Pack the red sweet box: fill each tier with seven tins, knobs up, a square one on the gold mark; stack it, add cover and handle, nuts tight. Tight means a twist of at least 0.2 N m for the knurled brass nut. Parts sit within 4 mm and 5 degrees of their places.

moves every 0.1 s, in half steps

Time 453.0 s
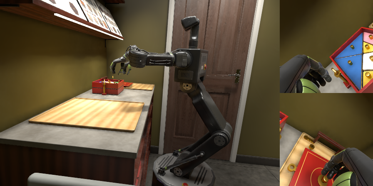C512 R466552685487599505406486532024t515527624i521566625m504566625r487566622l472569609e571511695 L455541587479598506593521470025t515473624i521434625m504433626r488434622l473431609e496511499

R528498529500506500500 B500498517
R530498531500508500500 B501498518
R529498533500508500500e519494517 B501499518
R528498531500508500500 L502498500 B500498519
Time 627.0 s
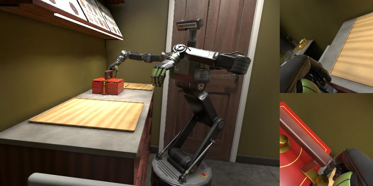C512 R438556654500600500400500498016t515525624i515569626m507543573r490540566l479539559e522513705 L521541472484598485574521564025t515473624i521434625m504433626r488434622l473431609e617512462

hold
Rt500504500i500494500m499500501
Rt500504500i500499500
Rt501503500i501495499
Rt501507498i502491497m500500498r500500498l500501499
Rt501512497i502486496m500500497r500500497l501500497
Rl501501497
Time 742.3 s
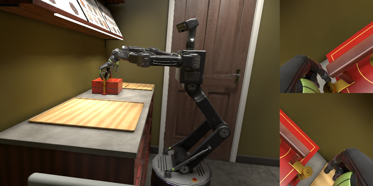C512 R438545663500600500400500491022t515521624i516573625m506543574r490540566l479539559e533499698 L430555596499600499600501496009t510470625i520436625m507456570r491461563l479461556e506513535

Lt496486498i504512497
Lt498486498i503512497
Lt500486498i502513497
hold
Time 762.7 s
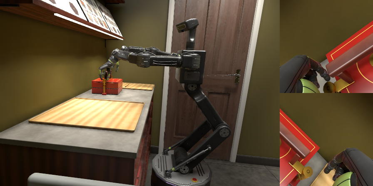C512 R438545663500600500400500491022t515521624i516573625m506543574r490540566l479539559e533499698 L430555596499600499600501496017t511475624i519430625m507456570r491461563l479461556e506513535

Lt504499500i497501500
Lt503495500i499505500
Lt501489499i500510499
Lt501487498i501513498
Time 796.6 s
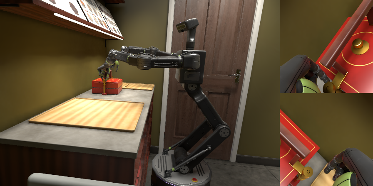C512 R438545663500600500400500491022t515521624i516573625m506543574r490540566l479539559e533499698 L430556596499600500587501451010t515470624i515436625m506455563r490457556l478458551e507516530

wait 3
L504496499
hold
hold
Lt501487496i502513496
Lt500494499i501506499
Lt500501500i500499500
Lt500503500i500497500
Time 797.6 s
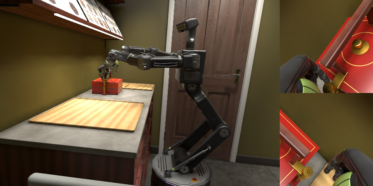C512 R438545663500600500400500491022t515521624i516573625m506543574r490540566l479539559e533499698 L430556596499600500587501451012t515472624i515434625m506455563r490457556l478458551e507516530

Lt500504500i500496500
Lt500507500i500494500m500501504r500501504l501502502
Lm500501506r500501503l500501503
Lt500504500m500500507r500502507l501502505
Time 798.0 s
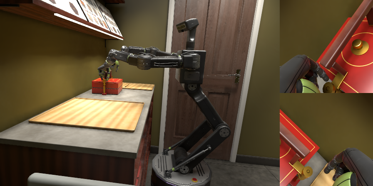C512 R438545663500600500400500491022t515521624i516573625m506543574r490540566l479539559e533499698 L430555596499600500587501451021t515478624i515428625m506456567r490458559l478459554e507516530

Lt500501500m500500506r500501504l500501503
L502498500500492498500m500500506e499492508
L504498499500482498500r500500502l500500502
L504496499500476500500r500500502
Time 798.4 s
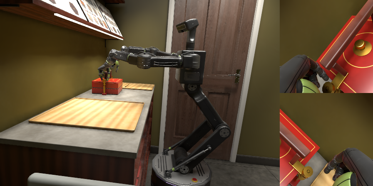C512 R438545663500600500400500491022t515521624i516573625m506543574r490540566l479539559e533499698 L430556596500600500591500459022t515479624i515427625m506456574r490459563l478460557e506514530

L502496500500474502500r500500502
L502498500500472502500r500500502l500500502
L504498497500470500500r500500502
L504496499500468500500
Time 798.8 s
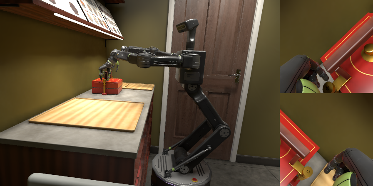C512 R438545663500600500400500491022t515521624i516573625m506543574r490540566l479539559e533499698 L430556596499600500598501480022t515479624i515427625m506456574r490459566l478460559e506513532

L502496500500468500500l501501501
L502498498498468500500
L504498497498466500500
L504498497500466500500
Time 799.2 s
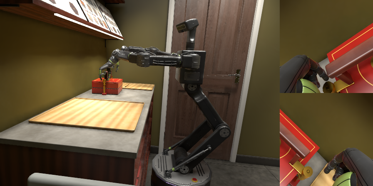C512 R438545663500600500400500491022t515521624i516573625m506543574r490540566l479539559e533499698 L430555596499600499600501504022t515479624i515427625m506456574r490459566l479461560e506512536

L502498498500468500500e498490533
L502498498500468500500
L502496500500468500500
L504498497500470500500
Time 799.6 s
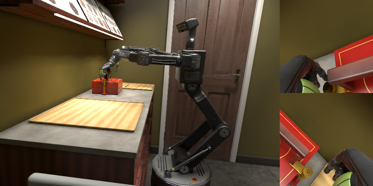C512 R438545663500600500400500491022t515521624i516573625m506543574r490540566l479539559e533499698 L430555596500600499596501528022t515479624i515427625m506456574r490459566l479461560e506511542

L504498497500472500500
L504498497500474500500
L504498499500476500500
L504496499500484500500
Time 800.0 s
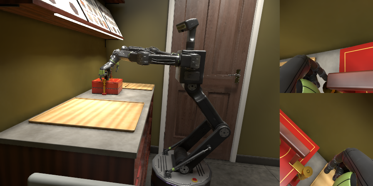C512 R438545663500600500400500491022t515521624i516573625m506543574r490540566l479539559e533499698 L430556596500600499589500545022t515479624i515427625m506456574r490459566l479461560e506510548

hold
hold
hold
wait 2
L501500496
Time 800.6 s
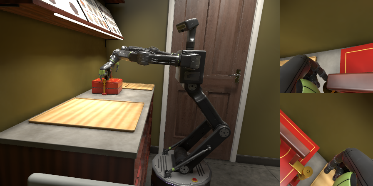C512 R438545663500600500400500491022t515521624i516573625m506543574r490540566l479539559e533499698 L430555596500600499589500546022t515479624i515427625m506456574r490459566l479461560e506510549

hold
hold
hold
Lt500495500i500505500
hold
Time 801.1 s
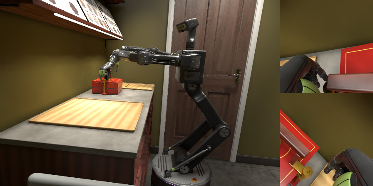C512 R438545663500600500400500491022t515521624i516573625m506543574r490540566l479539559e533499698 L429556595500600499589500546021t515478624i515428625m506456574r490459566l479461560e506510549

Lt500495500i500505500
Lt500496500i500505500
Lt500496500i500505500
Lt500496500i499500500
Lt500499499i500503499
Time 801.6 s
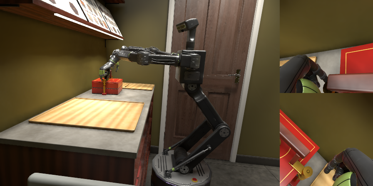C512 R438545663500600500400500491022t515521624i516573625m506543574r490540566l479539559e533499698 L429556596500600499589500546013t515472625i515432626m507456574r490459566l479461560e506510549

Lt501493498i501510497m500500499r500500499l500500499
Lt501487496i502517495m500500497r500500497l500500497
Lt502484495i503519494l501500497
L504498497500502500500m500500497r500500497
L504498497500508500500t501484495i503517495m500500497r500500497l501499497
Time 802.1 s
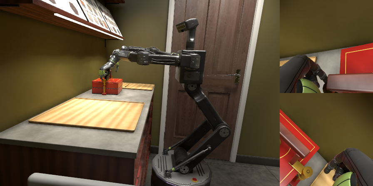C512 R438545663500600500400500491022t515521624i516573625m506543574r490540566l479539559e533499698 L429556595500600499589500546010t515471624i515435625m507456571r490460563l479461557e506510549

L504498497500516500500m500500497
L504498497500520500500m500500497r500500497
L502498498500522500500t501487496i502516495m500500497r500500497l500500498
L502498500500526500500t500492498i501510497m500500497l500500498
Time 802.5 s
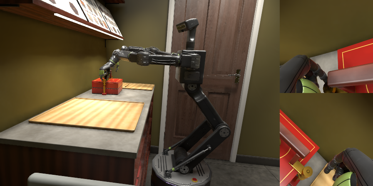C512 R438545663500600500400500491022t515521624i516573625m506543574r490540566l479539559e533499698 L429556595500600498594501533010t516470624i515435625m507456567r490460560l479460554e506511545

L504498499502528500500t499494499i501508498m500500497r500499497l500500498
L504498497502530500500m500500497l500499499e501500473
L504498497500532500500m500499498l500499499
L504498497500534500500r499499499
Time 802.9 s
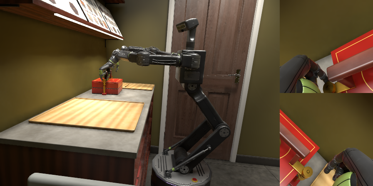C512 R438545663500600500400500491022t515521624i516573625m506543574r490540566l479539559e533498698 L430556596500600499599500512011t516471624i515434625m507456564r490459557l479459552e506511539

R504498497 L502498498500534500500
L502498500500534500500
L504496499502532502500
L504498497502532502500
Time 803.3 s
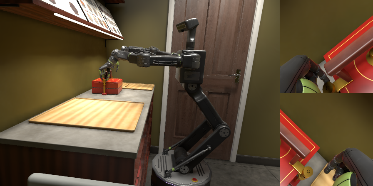C512 R438545663500600500400500491022t515521624i516573625m506543574r490540566l479539559e533498698 L430556596499600499599501487011t516471624i515435625m507455563r490458557l479459552e506513533

L502498498500532500500
L502498498500530500500
L504498497500526500500
L504498497500524500500
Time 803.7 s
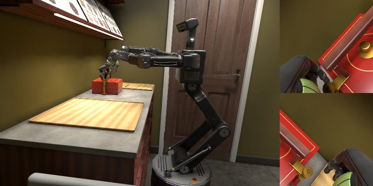C512 R438545663500600500400500491022t515521624i516573625m506543574r490540566l479539559e533498698 L430556596499600499594501465011t516471624i515435625m507455563r490458557l479459552e506514531

L502498498502522500500
L502498498502520500500
L502498498500514500500
L502498498500508500500
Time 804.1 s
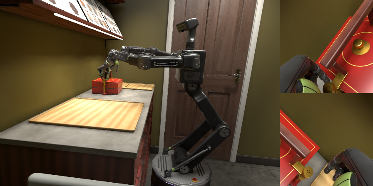C512 R438545663500600500400500491022t515521624i516573625m506543574r490540566l479539559e533498698 L430556596499600499588500452011t516471624i515435625m507455563r490458557l479459552e506515530

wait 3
Lt499495499i501505499
Lt500499500i500501500
Lt500502500i500498500
Lt500504500i500496500
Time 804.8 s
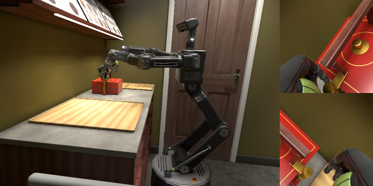C512 R438545663500600500400500491022t515521624i516573625m506543574r490540566l479539559e533498698 L430556596499600500587500451014t516473625i515434625m507455563r490458557l479459552e506515530

Lt500506500i500494500m500500501r500500501l500500501
Lt500506500m500501505r500502503l500502503
Lm500502507r500501506l500502505
Lt499502500m500501507r500500504
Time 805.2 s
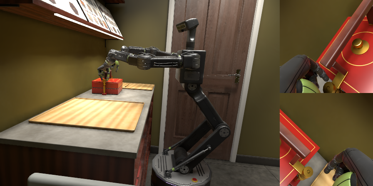C512 R438545663500600500400500491022t515521624i516573625m506543574r490540566l479539559e533498698 L430556596499600500587500451021t516479624i515428625m507457569r490460561l478461555e506515530

L504496499500496500500m499500506r500500503
L504498499500488500500r500500502l501500502e499490504
L504498499500480500500
L502496498500474500500m500500501r500500502l501500502
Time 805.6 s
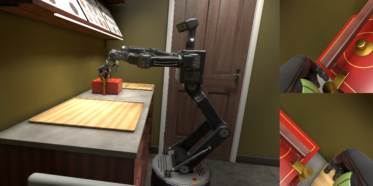C512 R438545663500600500400500491022t515521624i516573625m506543574r490540566l479539559e533499698 L430556596500600499592500460022t515479625i515428625m506457573r490460564l479461558e506514530

L502496498500472502500r500500502
L504498499500470502500
L504498499500470500500r500500501l500500501
L502496500500468500500r500500501
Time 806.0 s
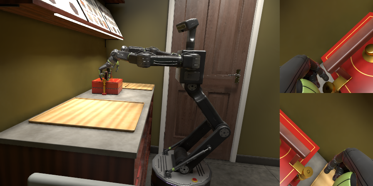C512 R438545663500600500400500491022t515521624i516573625m506543574r490540566l479539559e533499698 L430556596499600500598501482022t515479625i515428625m506457574r490460565l479461559e506513532

L502498498500466500500
L502498498500466500500
L504498499500468500500
L504496497498468500500
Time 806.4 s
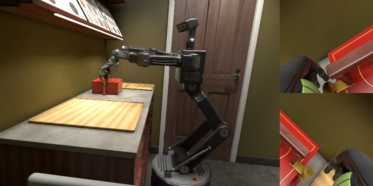C512 R438545663500600500400500491022t515521624i516573625m506543574r490540566l479539559e533499698 L430556596499600499600501507022t515479625i515428625m506457574r490460566l479461560e506512536

L504496497498468500500
L504498497500468500500
L502500500500468500500
L502498500500470500500
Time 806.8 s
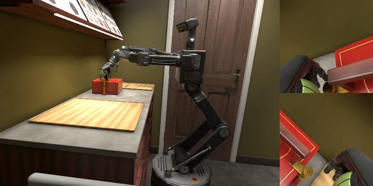C512 R438545663500600500400500491022t515521624i516573625m506543574r490540566l479539559e533499698 L429556596500600499595501530022t515479625i515428625m506457574r490460566l479461560e506511543

L504498497500472500500e501490536
L504498497500476500500
L504496497500480500500
L504496497500488500500
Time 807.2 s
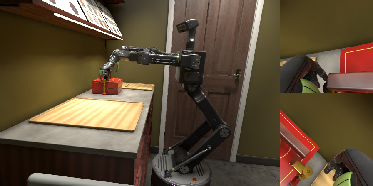C512 R438545663500600500400500491022t515521624i516573625m506543574r490540566l479539559e533499698 L430556595500600499589500545022t515479625i515428625m506457574r490460566l479461560e506510549

hold
hold
Lt500494500i500505500
hold
Li500505500
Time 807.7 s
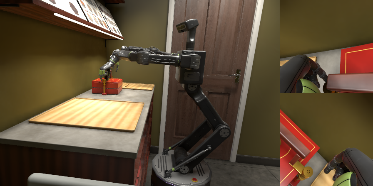C512 R438545663500600500400500491022t515521624i516573625m506543574r490540566l479539559e533499698 L429556596500600499589501546018t515477625i515430626m506457574r490460566l479461560e506510549

Lt500495500i500505500
Lt500495500i500501500
hold
Lt500499499i500504499
Lt501493498i501511498m500500499r500500499l500500499
